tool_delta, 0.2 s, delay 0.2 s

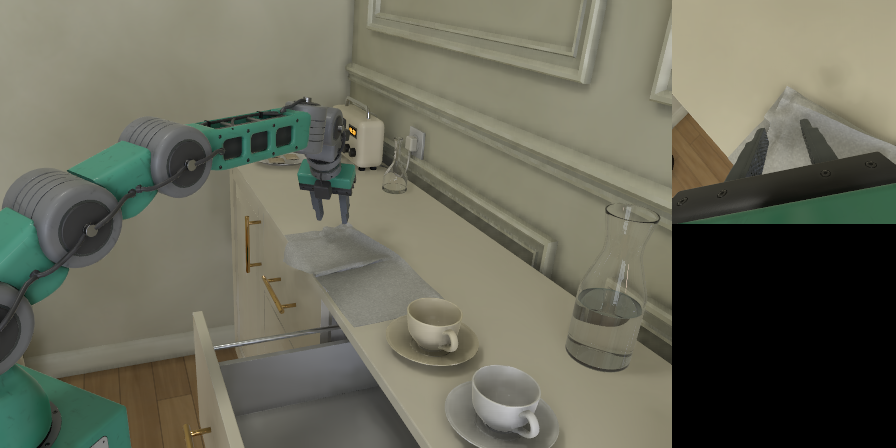R 12 497 1217, 12 88 45, 97 0 -26, 46. Camera 1418, 2 39 92, 100 -4 0

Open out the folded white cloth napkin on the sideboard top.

R511540516508521490496
